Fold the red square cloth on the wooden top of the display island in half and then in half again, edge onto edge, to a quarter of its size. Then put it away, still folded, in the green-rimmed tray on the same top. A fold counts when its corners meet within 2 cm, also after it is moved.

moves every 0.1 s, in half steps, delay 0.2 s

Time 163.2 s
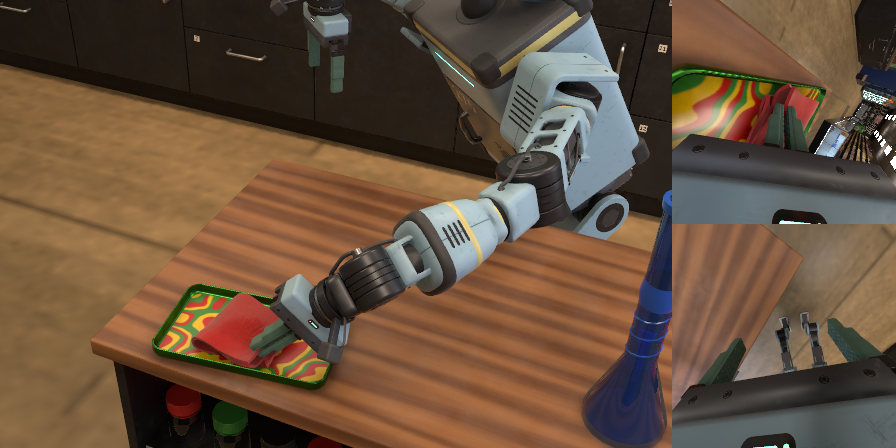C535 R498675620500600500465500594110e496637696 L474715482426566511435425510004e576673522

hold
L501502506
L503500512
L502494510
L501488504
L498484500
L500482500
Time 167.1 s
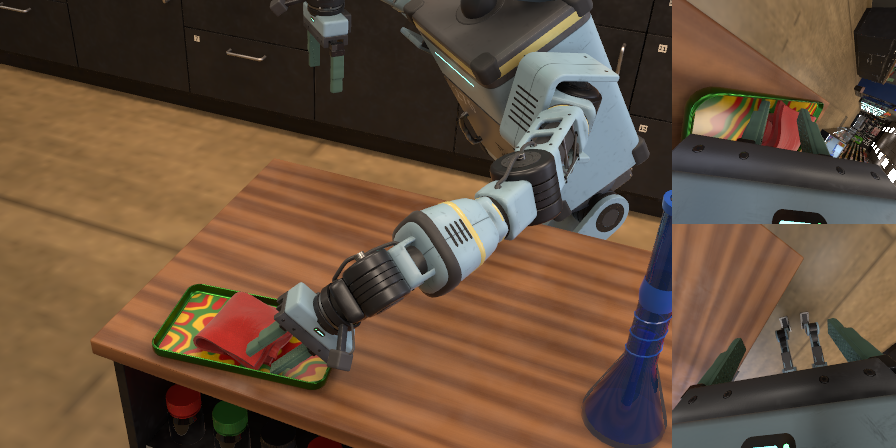C535 R498675620500600500465500594110e496637696 L476715476427568506432427505038e574673523

L486502502
L486500503
L486500503
L486502503
hold
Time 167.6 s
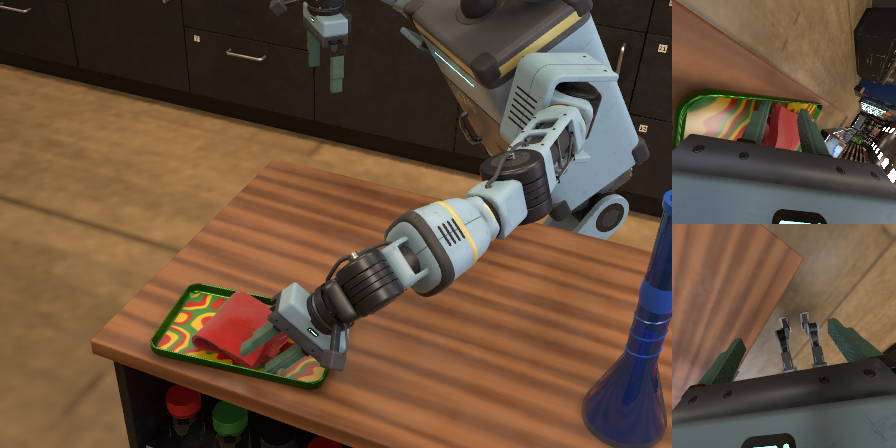C535 R498675620500600500465500594110e496637696 L473715476427568505432427505038e570674525

L496500501
hold
hold
hold
L498498499498500500500
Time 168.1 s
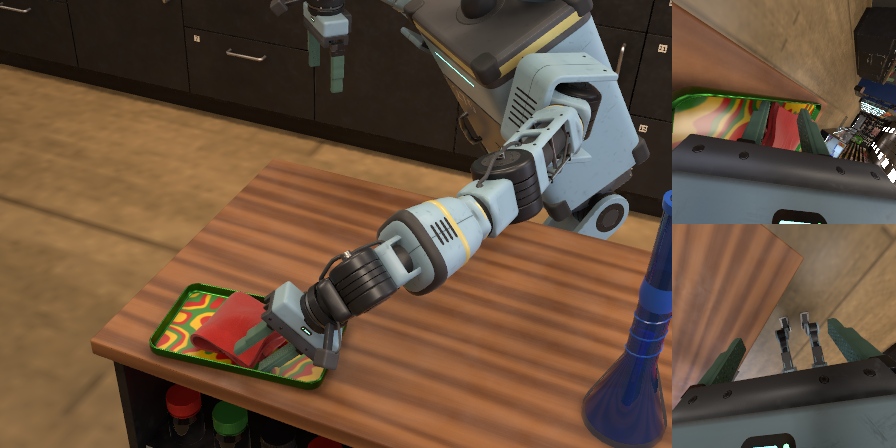C535 R498675620500600500465500594110e496637696 L471715477427568506432427505038e567675527

L498494499
L496490499
L495488497
L495488497
L498488499
L498490499
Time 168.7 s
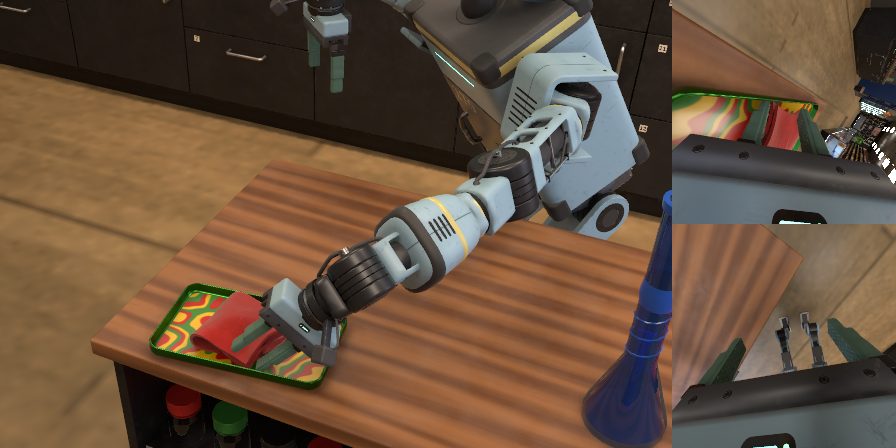C535 R498675620500600500465500594110e496637696 L470713476427568505432427505038e565674528

hold
hold
hold
L501502498508488500500
L503502497516478498500
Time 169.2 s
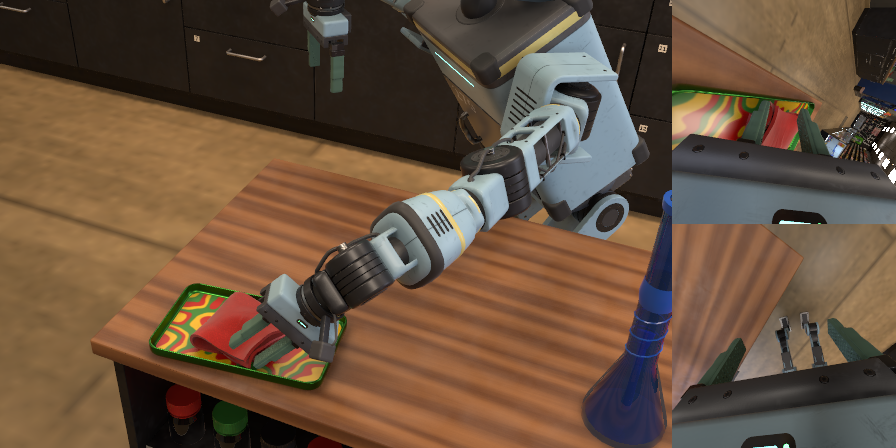C535 R498675620500600500465500594110e496637696 L470712476427568505432427505038e563674529

L505502495518474499500
L503502495516472500500
L503502495516472500500
L503502497517474502500
L500504500513482501500
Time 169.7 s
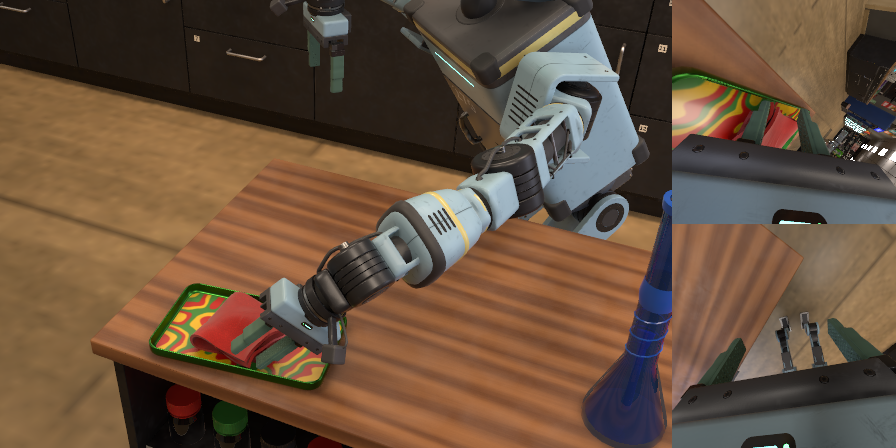C535 R498675620500600500465500594110e496637696 L471712475427568500433428484038e568672526

L496506501508488500500
L492508502
L493508504
L493508504
L493506504
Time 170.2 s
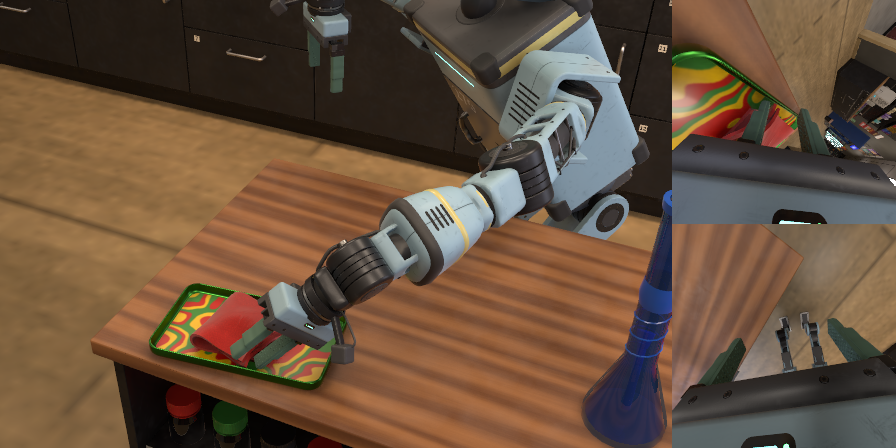C535 R498675620500600500465500594110e496637696 L470713475427568496437430467038e570670526

hold
hold
L500500500
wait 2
L498496500497504505500
L497490503496510509500
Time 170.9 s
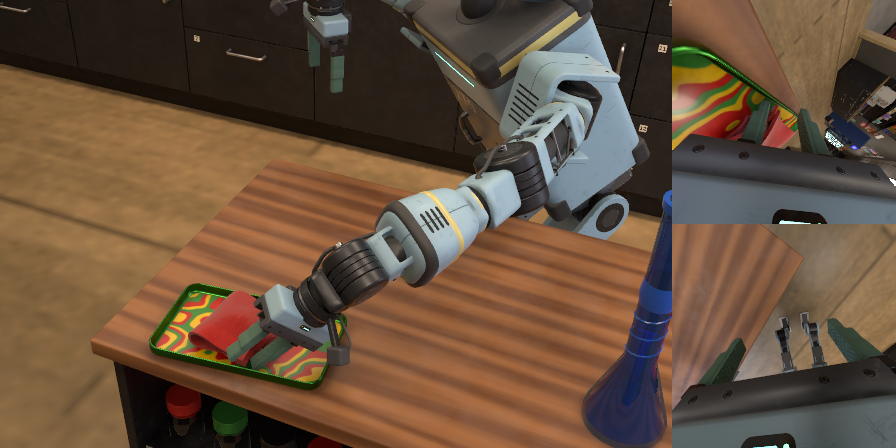C535 R498675620500600500465500594110e496637696 L469715475427568496436430467038e568671526

L497486503495512512500
L496486501493510512500
L496486501493510514500
L497486503493508514500
L497494503494504510500
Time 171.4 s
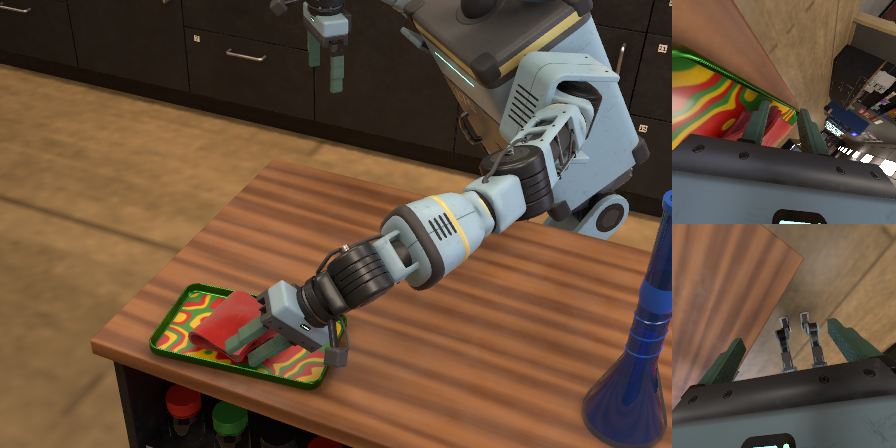C535 R498675620500600500465500594110e496637696 L468712476421561499441423475038e572673524

L494500501497502505500
L492504502498502500500
L490504502496502501500
L491506504494504500500
L493506504494506500500
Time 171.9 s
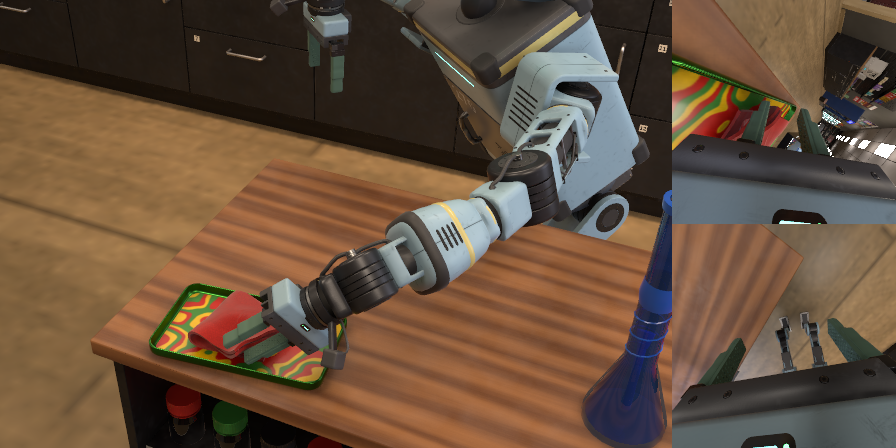C535 R498675620500600500465500594110e496637696 L466711476417556499445419481038e572674524

hold
hold
hold
L504498499496502499500
L508498498494504500500
